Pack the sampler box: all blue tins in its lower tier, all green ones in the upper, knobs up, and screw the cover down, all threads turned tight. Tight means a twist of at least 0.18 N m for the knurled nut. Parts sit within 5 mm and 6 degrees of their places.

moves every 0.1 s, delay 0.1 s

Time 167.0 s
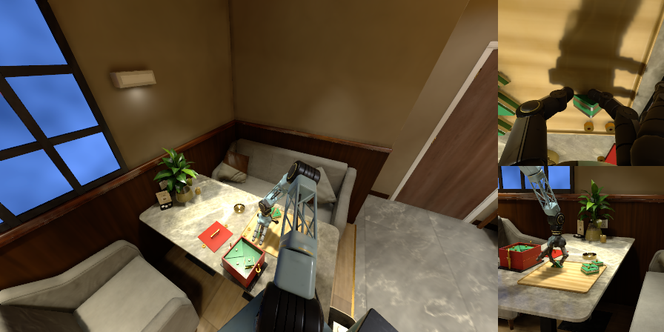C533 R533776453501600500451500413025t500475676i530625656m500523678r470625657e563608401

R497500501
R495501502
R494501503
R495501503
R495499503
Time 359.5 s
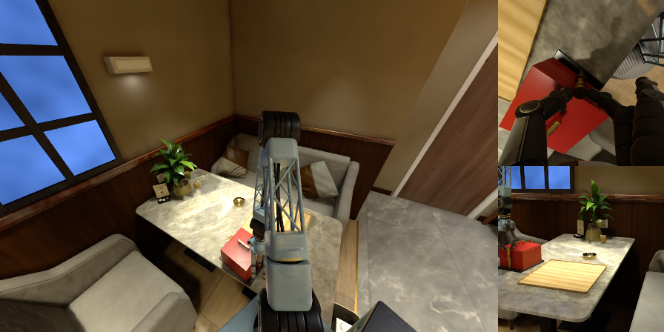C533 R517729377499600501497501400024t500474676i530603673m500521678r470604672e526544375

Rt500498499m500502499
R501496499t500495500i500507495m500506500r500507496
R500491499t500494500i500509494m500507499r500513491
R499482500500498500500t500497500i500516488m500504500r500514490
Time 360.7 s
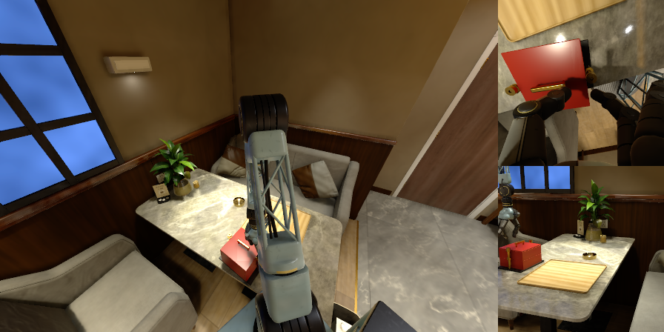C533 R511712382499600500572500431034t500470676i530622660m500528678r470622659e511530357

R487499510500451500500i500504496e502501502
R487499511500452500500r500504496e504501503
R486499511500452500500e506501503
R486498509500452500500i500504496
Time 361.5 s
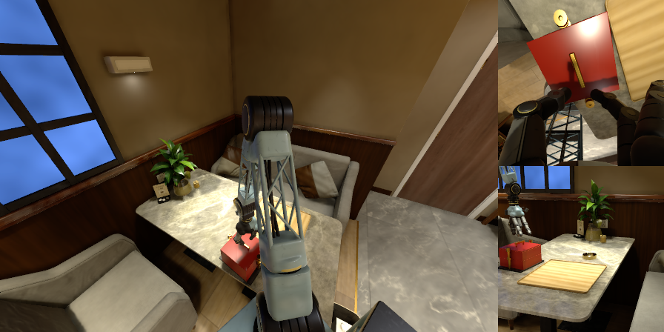C533 R499711391500600500580500561034t500470676i530621660m500528678r470622659e514531359

R487499510500452500500e517505509
R487499511500451500500i500503497
R488499511500452501500
R487499511500452501500
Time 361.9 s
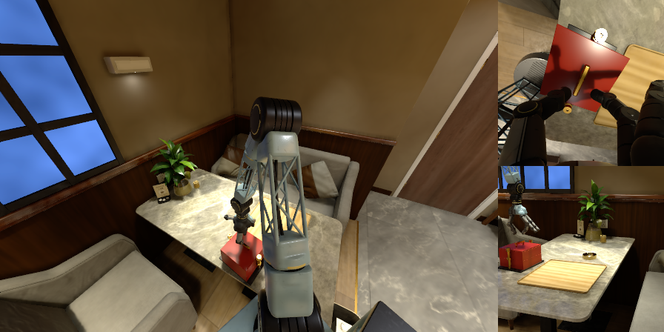C533 R494710395501600500520500598034t500470676i530621661m500528678r470622659e520533362

R486499510500452500500i500503497
R486499511500452500500e523511512
R486498511500452500500
R487499511500451500500i500503497
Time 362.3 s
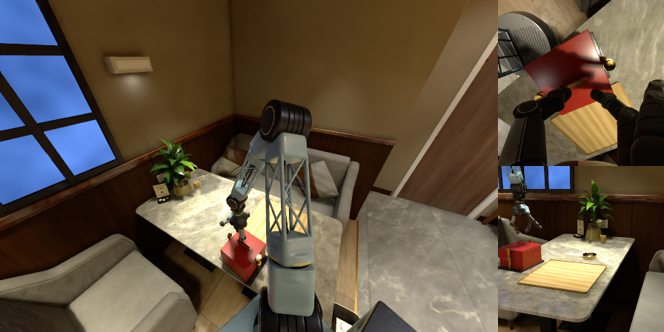C533 R488710399500600500453500588034t500470676i530619662m500528678r470622659e528536367

R487499511500451500500
R486499510499452500500i500503497e525517515
R487498511500452501500i500507494e525519515
R488498511500453501500e523518514
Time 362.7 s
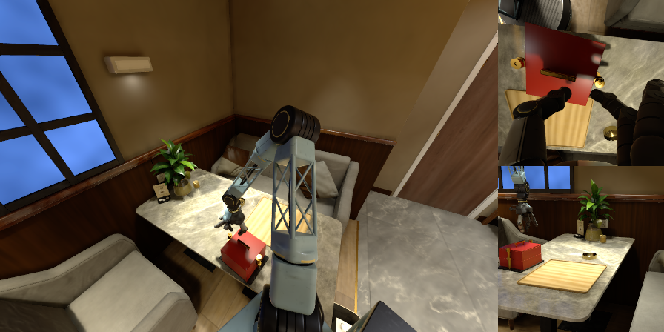C533 R482709403501600500407501536034t500470676i530617663m500528678r470622659e538542373

R487499510500453500500i500508493e519519513
R487500509500454500500i500503497e517520513
R487501510500454500500e516521514
R487506510500455500500e512524517
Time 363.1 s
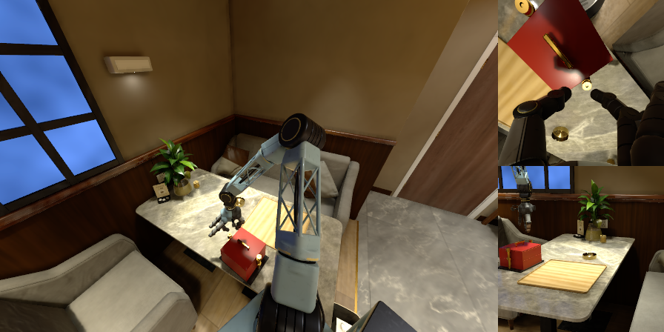C533 R477708408500600500405500469034t500470676i530625657m500528678r470622659e546550378

R487515509500457500500e508529520
R491524507500469501500
R496528504501483501500
R499522501501493500500
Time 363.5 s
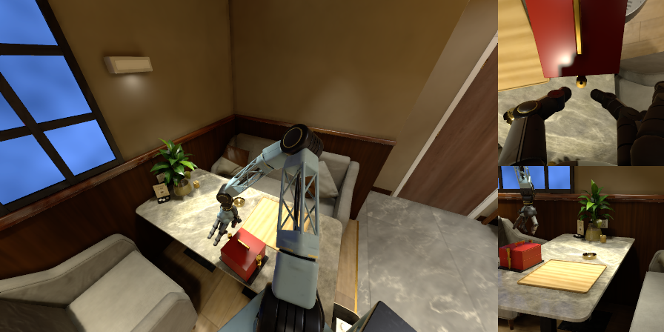C533 R473716411500600499433499426034t500470676i530625657m500528678r470622659e550562386

R499512500
R501504500
R501502500
hold
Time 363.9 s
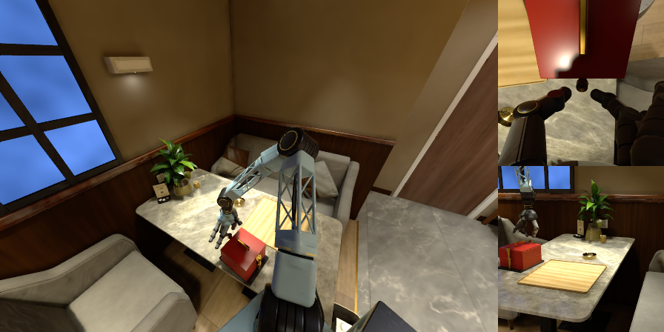C533 R473721411500600500436500423034t500470676i530625657m500528678r470622659e548566389

hold
hold
hold
R498508498
R496516497
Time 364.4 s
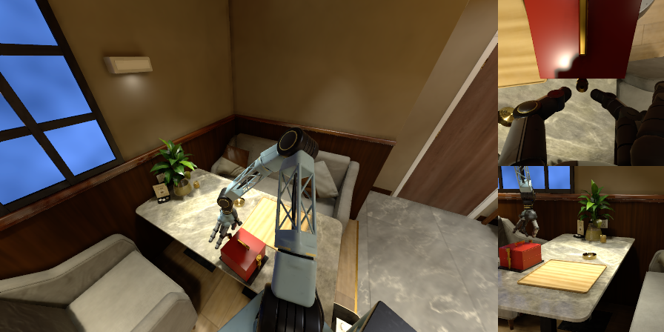C533 R473721411500600500436500423034t500470676i530625657m500528678r470622659e548566389

R497518498
R499514500e499512507
R500508500e502508504
R500505500t500503500r500503497e501504502
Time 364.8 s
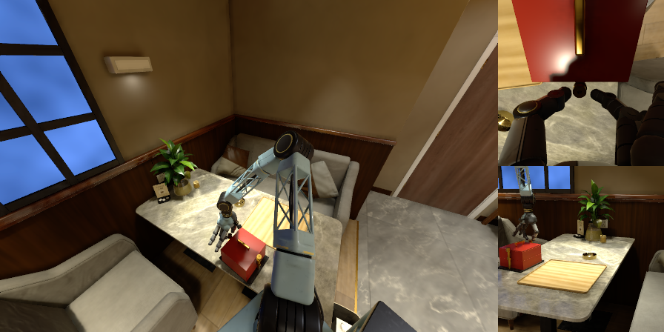C533 R472728411500600500436500423034t500470676i530625657m500528678r470622659e545570392

Rt500506500m500496501e499501501
R500501500
Rt500501499m500495500r500503497
Rt500502499m500498499
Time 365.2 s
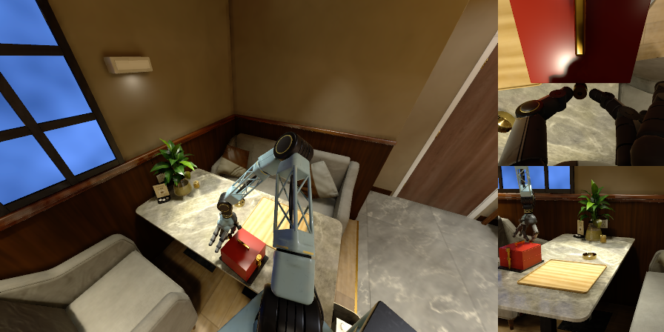C533 R472729411500600500436500423028t500474677i530625657m500525679r470621660e545572393

Rt500505498i500498502m500495498r500503498
Rt500508498i500493506m500491497r500499500
Rt500512497i500493506m500487496r500495504
Ri500492506r500492506
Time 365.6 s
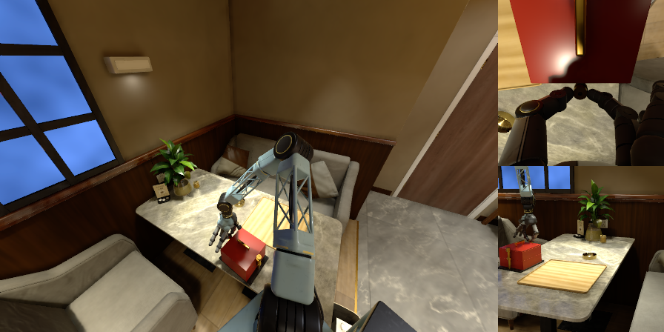C533 R472729411500600500436500423022t500475676i530621660m500520677r470621660e545572393

R499500499500503500500i500492506r500492506
R499500499500508500500i500492506m500489496r500492506
R499500499500522500500i500492505r500492505
R499500500500535501500i500492505r500492505
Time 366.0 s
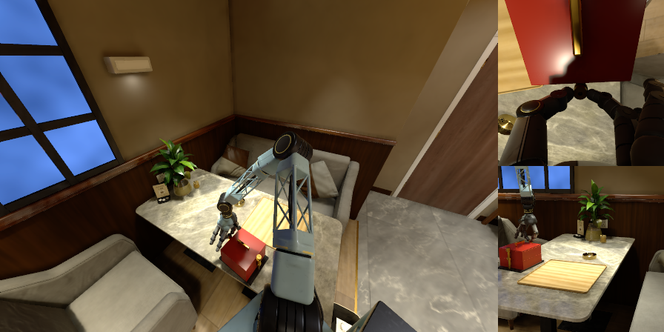C533 R472729411500600500432501427021t500475676i530613666m500520677r470613667e544571393

R499500500499544501500i500492505r500492505e487490496
R500500500499546500500i500492505r500492505
R500500499500547500500i500492504r500492504e483489496
R499500499500547500500
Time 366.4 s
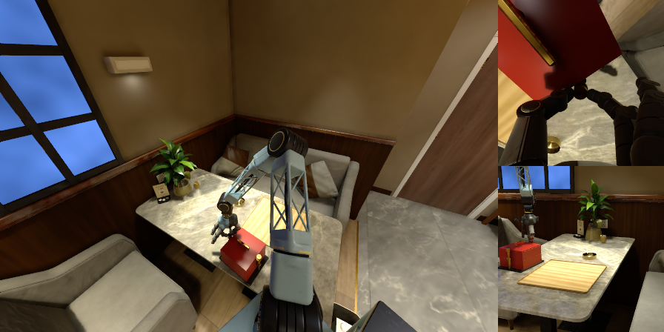C533 R472729411500600500402500482021t500476676i530602673m500520677r470602673e538567391

R500500499500547500500
R499500500500547500500i500496502r500497501
R499500500500548500500e479489493
R500500500500549500500
